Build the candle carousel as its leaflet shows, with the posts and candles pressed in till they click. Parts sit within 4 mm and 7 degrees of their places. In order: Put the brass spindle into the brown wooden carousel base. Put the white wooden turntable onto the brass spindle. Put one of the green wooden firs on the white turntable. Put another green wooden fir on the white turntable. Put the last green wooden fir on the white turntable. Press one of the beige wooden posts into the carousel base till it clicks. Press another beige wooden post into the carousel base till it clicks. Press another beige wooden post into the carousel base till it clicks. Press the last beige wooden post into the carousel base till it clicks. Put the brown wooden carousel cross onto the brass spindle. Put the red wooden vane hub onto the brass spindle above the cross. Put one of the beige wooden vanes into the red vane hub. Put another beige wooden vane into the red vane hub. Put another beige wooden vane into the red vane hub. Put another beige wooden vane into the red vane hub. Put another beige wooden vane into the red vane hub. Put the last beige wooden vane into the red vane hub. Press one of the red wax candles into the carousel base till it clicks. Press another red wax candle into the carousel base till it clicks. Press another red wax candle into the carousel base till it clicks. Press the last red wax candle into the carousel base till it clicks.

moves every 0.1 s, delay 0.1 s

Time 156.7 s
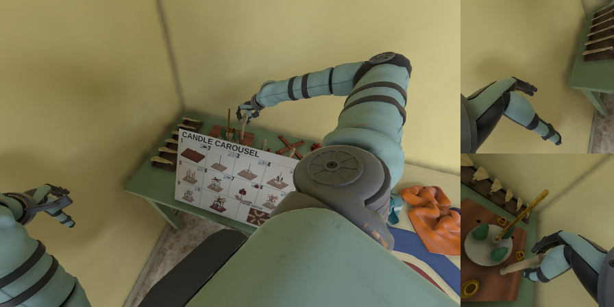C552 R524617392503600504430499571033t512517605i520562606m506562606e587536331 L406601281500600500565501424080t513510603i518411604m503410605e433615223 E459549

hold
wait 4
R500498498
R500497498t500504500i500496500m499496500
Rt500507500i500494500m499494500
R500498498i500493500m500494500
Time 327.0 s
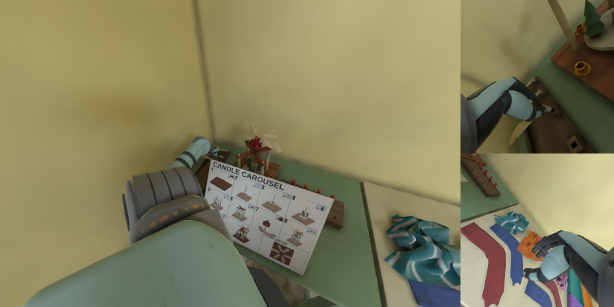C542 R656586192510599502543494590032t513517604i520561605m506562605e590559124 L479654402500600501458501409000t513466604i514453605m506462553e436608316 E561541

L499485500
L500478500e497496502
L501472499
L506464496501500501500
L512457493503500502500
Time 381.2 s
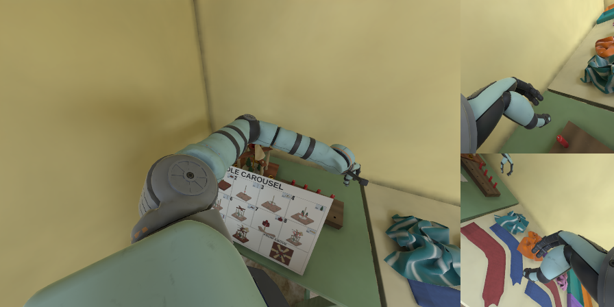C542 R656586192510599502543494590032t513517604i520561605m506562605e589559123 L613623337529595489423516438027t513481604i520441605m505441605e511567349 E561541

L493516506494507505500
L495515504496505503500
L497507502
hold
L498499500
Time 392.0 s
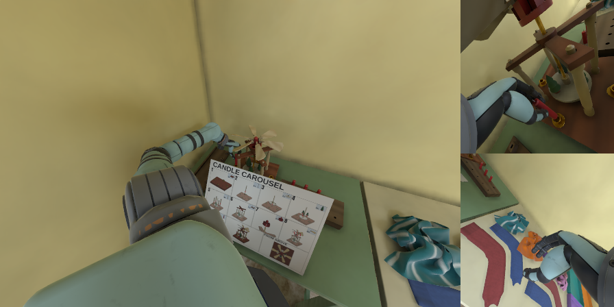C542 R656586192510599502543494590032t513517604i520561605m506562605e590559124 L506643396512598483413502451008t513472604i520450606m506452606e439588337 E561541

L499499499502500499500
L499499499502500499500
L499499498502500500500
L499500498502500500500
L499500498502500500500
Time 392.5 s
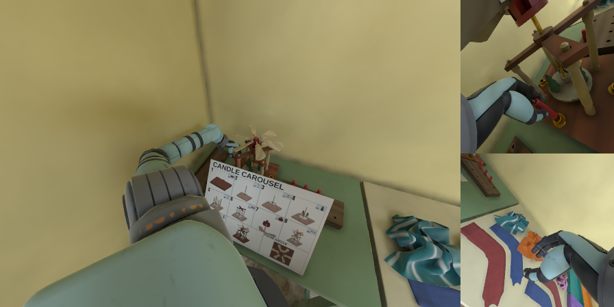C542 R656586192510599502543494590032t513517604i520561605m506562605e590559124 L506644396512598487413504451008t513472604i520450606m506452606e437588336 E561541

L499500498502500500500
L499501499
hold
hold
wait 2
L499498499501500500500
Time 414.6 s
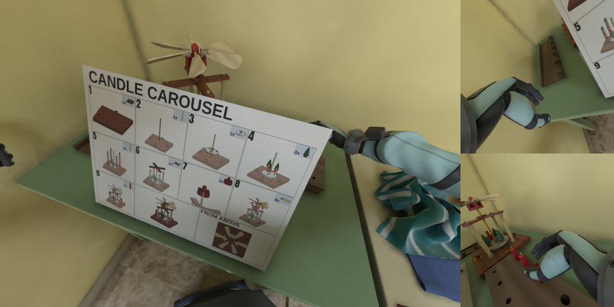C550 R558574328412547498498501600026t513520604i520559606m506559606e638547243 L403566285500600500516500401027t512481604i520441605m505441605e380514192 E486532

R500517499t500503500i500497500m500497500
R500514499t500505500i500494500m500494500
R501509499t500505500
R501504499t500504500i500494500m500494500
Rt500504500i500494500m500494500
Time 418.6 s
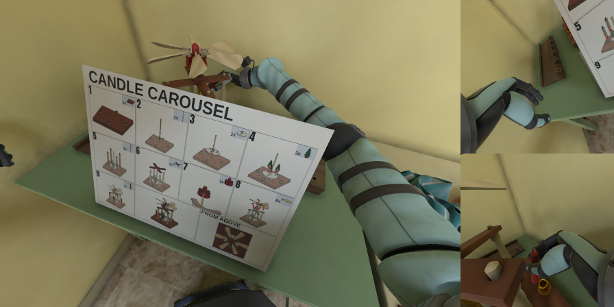C550 R492569381418552474471501596008t513527605i520546605m505549605e569556305 L404566284500600500516500401027t512481604i520441605m505441605e381513192 E486532

hold
R501498498
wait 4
R502498498
hold
hold
hold
R501498499502499499500
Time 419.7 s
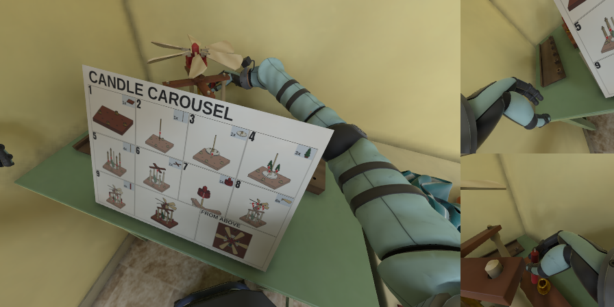C550 R492569381418552474471501596008t513527605i520546605m505549605e570556305 L404566284500600500516500401027t512481604i520441605m505441605e381513192 E486532

R501498499504498499500t499503499m500498500
R500497499504497499500
R500497499504497499500t499502499
R501498499504497498500
R501498498504498498500
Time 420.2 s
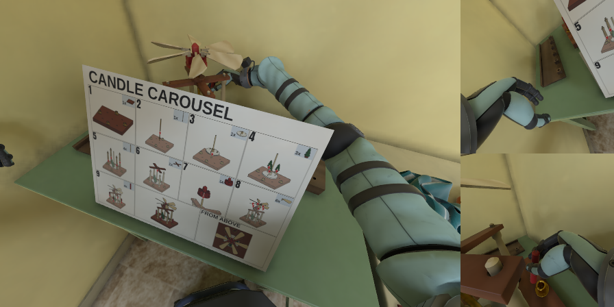C550 R492569382420555474467496594008t513528604i520546605m505549606e568556305 L404566284500600500516500401027t512481604i520441605m505441605e381513192 E486532

R500498498504498499500
R501498498504497499500
R501498498504497499500
R501499499504497498500
R501499498504497498500
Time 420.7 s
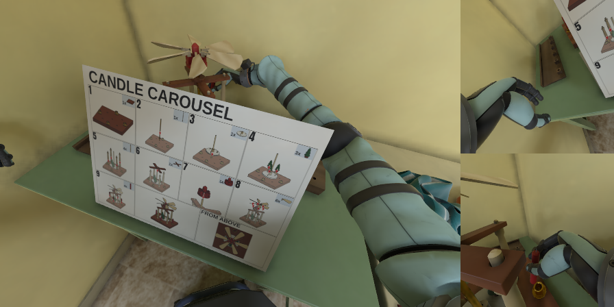C550 R492569382423559475462490592008t513527604i520546605m505549606e566556305 L404566284500600500516500401027t512481604i520441605m505441605e381513192 E486532

R501499498504498499500
R501500498504498499500
R501501498504497498500
R501503498503497498500
R501504497502498499500
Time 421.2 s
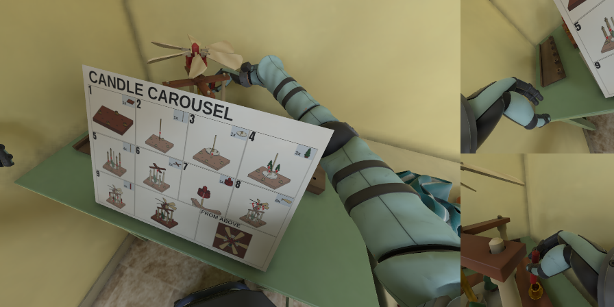C550 R492570382427564475457485589008t513527604i520546605m505549606e564555305 L404566284500600500516500401027t512481604i520441605m505441605e381513192 E486532

hold
R501499498501500500500
hold
hold
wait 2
R503500498
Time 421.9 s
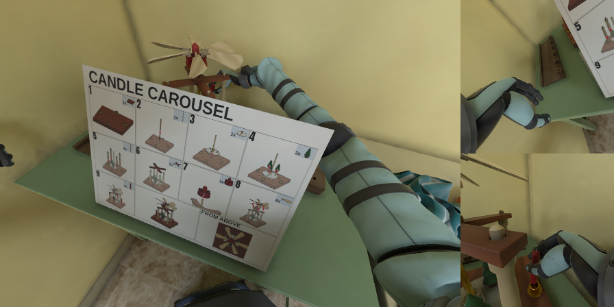C550 R492572382428565475455483588008t513527604i520546605m505549606e564556305 L404566284500600500516500401027t512481604i520441605m505441605e381513192 E486532

R503502499
R502503499
R501503498
R501503498
R501503498
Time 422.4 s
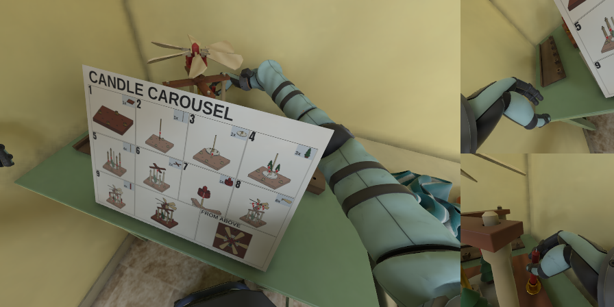C550 R493574382428565475455483588008t513527604i520546605m505549606e564557305 L404566284500600500516500401027t512481604i520441605m505441605e381513192 E486532

R500503498
R499502497
hold
hold
hold
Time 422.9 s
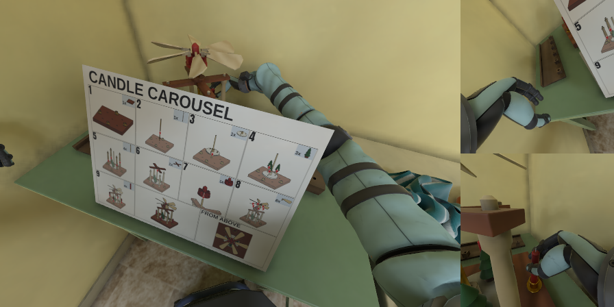C550 R492576382428565475455483588008t513527604i520546605m505549606e563558305 L404566284500600500516500401027t512481604i520441605m505441605e381513192 E486532

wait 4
R501498497
hold
hold
R500499496t499504500i500499500m500497499
R500501495t500506498i499498499m500496498
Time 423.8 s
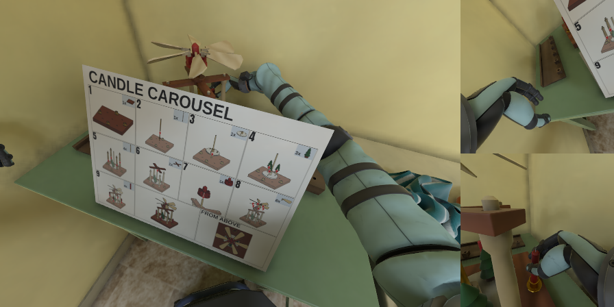C550 R492576382428565475455483588008t513527604i520546605m505549606e563558305 L404566284500600500516500401027t512481604i520441605m505441605e381513192 E486532

R500504496
R501506498t500506498i499497499m500495498
R501504498i500498500
hold
hold
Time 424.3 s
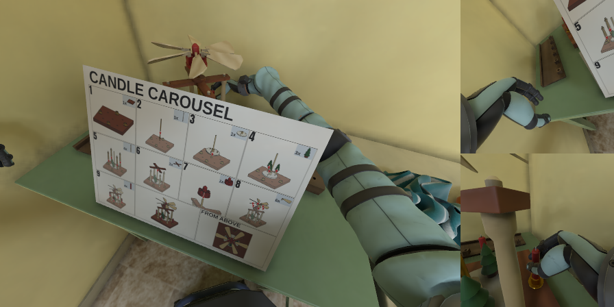C550 R492578381428565475455483588005t513529604i519545605m505548606e564560305 L404566284500600500516500401027t512481604i520441605m505441605e381513192 E486532

hold
R503496498
R503494498t498503500m500496499
R502492499t498502500
R502490498
R503491497i500499500
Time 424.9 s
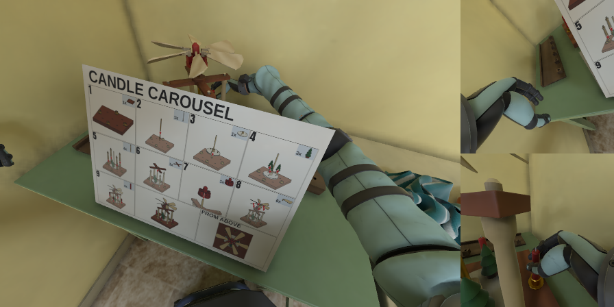C550 R492577381428565475455484588005t512528605i520544605m506548606e564559305 L404566284500600500516500401027t512481604i520441605m505441605e381513191 E486532

Rt500504499m500498499
Rm500497498
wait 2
Rt500502499i500499499m500498499
Rt500499500i500499500m500500501
Ri500501500m500501500
R502497498t500498500i500502500m500502500
Rt500498500i500503500m500502499
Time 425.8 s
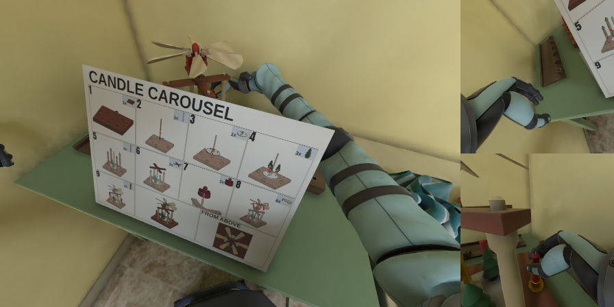C550 R492576381428565475455483588007t512527605i520546606m506549607e565559305 L404566284500600500516500401027t512481604i520441605m505441605e381513191 E486532

Rt500497500i500503500m500503500
Rt500492500i500510500m499508499
Rt501495500i500509500
Ri500507500
R501498498m500501500
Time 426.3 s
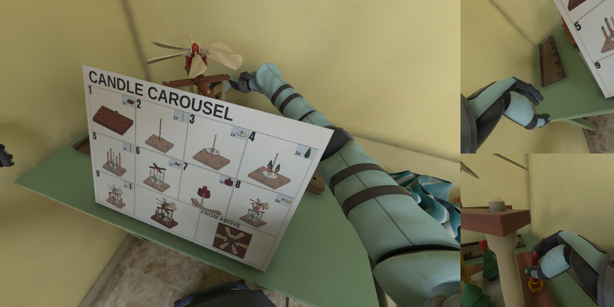C550 R492576381428565475455483588022t512521605i520554605m505557606e564559305 L404566284500600500516500401027t512481604i520441605m505441605e381513192 E486532

hold
hold
R502499498
R503499499
R504499500
R504500500
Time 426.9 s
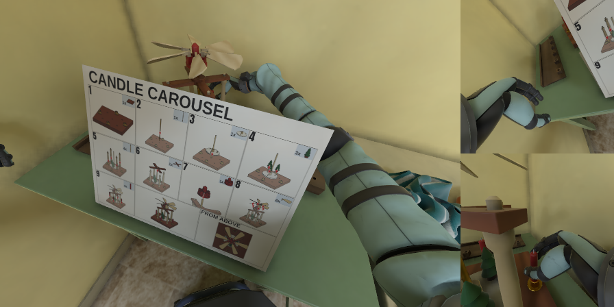C550 R492576381428565475455483588024t513520605i520557605m505558606e564559305 L404566284500600500516500401027t512481604i520441605m505441605e381513192 E486532

R503500499
hold
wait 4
Rt500506500i500495500m500494500
hold
Ri500494500m500494500
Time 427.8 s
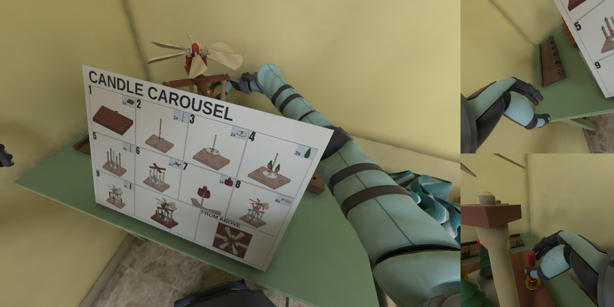C550 R493576382428565475455483588019t513523605i520555605m505555606e564559305 L404566284500600500516500401027t512481604i520441605m505441605e381513192 E486532

Rt500505500i500494500m500494500
Rt500505500i500494500m500494500
Rt500503500i499499500m500494500
Rt500503499i499497499m500498499
Rt501507497i499495498m500497497
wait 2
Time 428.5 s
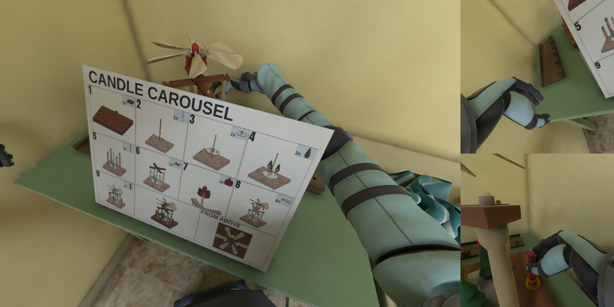C550 R493576382428565475455483588010t513527605i520551606m506549606e564559305 L404566284500600500516500401027t512481604i520441605m505441605e381513192 E486532

Rt500507498
hold
R501498498
R501500498
R501502498
R502503498
hold
R501502498
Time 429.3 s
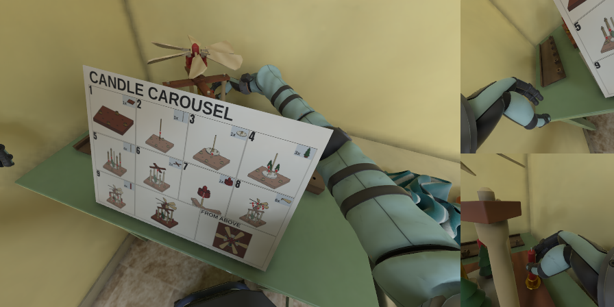C550 R493577382428565475455483588009t514528604i521550606m506549605e563559305 L404566285500600500516500401027t512481604i520441605m505441605e381513192 E486532

hold
hold
R501498498t498505499m499496499
R501495498t498504499
R501493498m499497499
R502492498
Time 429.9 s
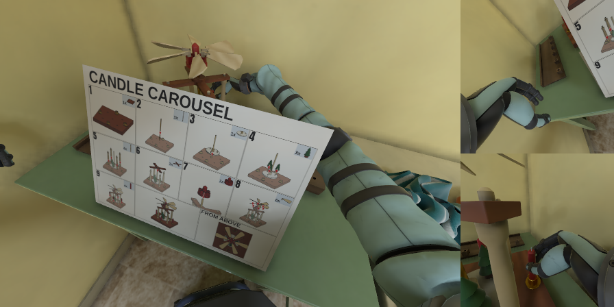C550 R493577382428565475455484588009t513528604i521550606m505548605e564559305 L404566284500600500516500401027t512481604i520441605m505441605e381513192 E486532

R502492498i499496499
Ri499497499m500499500
Rt501506499
R501497497t502506499
hold
hold
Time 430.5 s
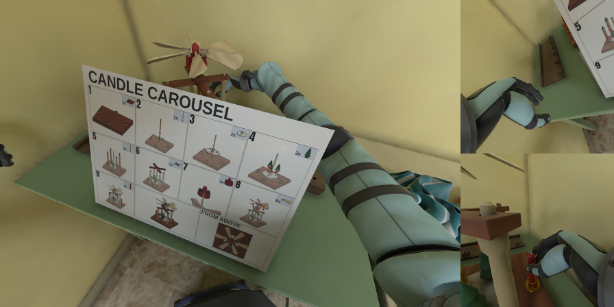C550 R493575382428565475455483588010t511527605i520550606m505548605e564558305 L404566284500600500516500401027t512481604i520441605m505441605e381513191 E486532

Rt501503499i500498499
Rt499500500i500499500m500499500
Rt500499500i500501500m500501500
Rt500498500i500502500m500502500
Rt501498500i500502500m500503500
Rt500497500i500503500m500503500
Rt501493500i500508500m500509500
Rt501495500i499507500
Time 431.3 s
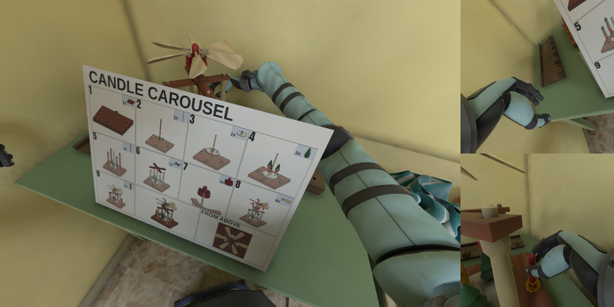C550 R493575382428565475455483588017t511523605i521554606m505552606e564558305 L404566284500600500516500401027t512481604i520441605m505441605e381513192 E486532

Ri499504500
hold
Rt501500500
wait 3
R509497501
R517494503
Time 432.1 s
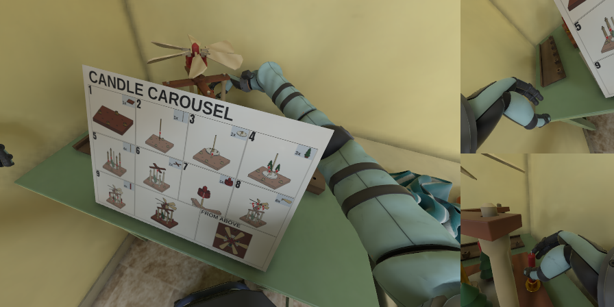C550 R494575382428565475455483588027t513519605i520559606m505559606e564558305 L404566284500600500516500401027t512481604i520441605m505441605e381513192 E486532

R521493499e510495500
R522491494501500499500e520498499
R527488489502498497500e528499496
R533485484504497495500
R535483481507495493500
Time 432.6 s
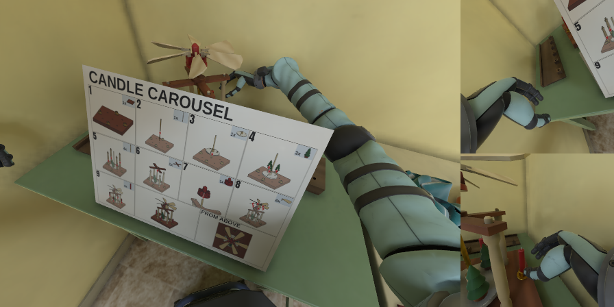C550 R506571380430568476453483587027t513519605i520559606m505559606e574556304 L404566284500600500516500401027t512481604i520441605m505441605e381513192 E486532

R535482480510493490500
R533484481511492489500
R530485482512492489500
R526487482513493489500
R523488481513493489500
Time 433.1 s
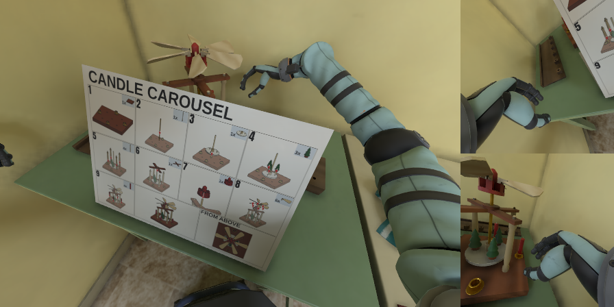C550 R524563371447584485440476576027t513519605i520559606m505559606e593553299 L404566284500600500516500401027t512481604i520441605m505441605e381513192 E486532

R521491480513493489500
R519492480514493490500
R517493479515494491500
R516494478515494491500e523492483
R514495477515494491500
